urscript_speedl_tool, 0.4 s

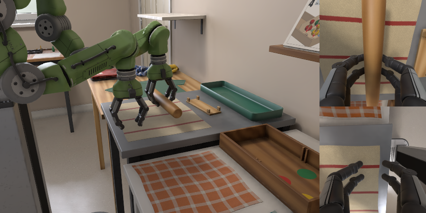R -110 370 832, 0 100 -1, -95 0 -33, 44, tips 18 -30 146, 18 30 147, -18 30 147, -18 -30 147. L -1 357 998, 5 100 2, 94 -6 34, 29, tips 18 23 146, 18 -22 146, -18 -22 146, -18 24 146. Base. Camera 414, -1 36 93, 100 2 0

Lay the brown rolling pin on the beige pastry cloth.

speedl(in_tool([0.000, 0.001, 0.000, 0.00, 0.00, 0.00]), a=5) # right
rq_move(166) # right
set_thumb([0.000, 0.000, 0.000]) # right
set_index([0.000, 0.000, 0.000]) # right
set_middle([0.000, 0.000, 0.000]) # right
set_ring([0.000, 0.000, 0.000]) # right
speedl(in_tool([-0.002, -0.080, 0.065, 0.08, -0.01, 0.01]), a=5) # left
rq_move(227) # left
set_thumb([0.000, 0.000, 0.000]) # left
set_index([0.000, 0.000, 0.000]) # left
set_middle([0.000, 0.000, 0.000]) # left
set_ring([0.000, 0.000, 0.000]) # left
set_base([0.000, 0.000, 0.000])
